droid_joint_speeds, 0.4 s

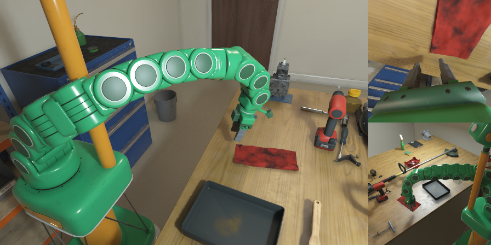R joints -85 21 -30 7 34 30 -163, -413 514 825, 1 -25 -97, 88 46 -11, 46. Camera 376 672 1460, -73 -36 -58, -41 91 -6

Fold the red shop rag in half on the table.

[0.17, -0.12, 0.03, 0.09, 0.25, 0.05, -0.16, 0.22]
